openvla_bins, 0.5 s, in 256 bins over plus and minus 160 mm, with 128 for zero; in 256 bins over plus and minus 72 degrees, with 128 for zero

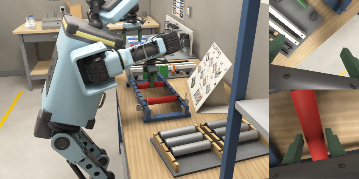R 94 -36 1583, 2 91 40, 20 39 -90, 43. L -14 -305 1720, 2 91 40, -78 27 -56, 110. Base. Camera 682, -2 -91 -41

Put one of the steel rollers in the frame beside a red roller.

135 87 65 128 127 128 121 128 128 128 128 128 128 255 128 128 128
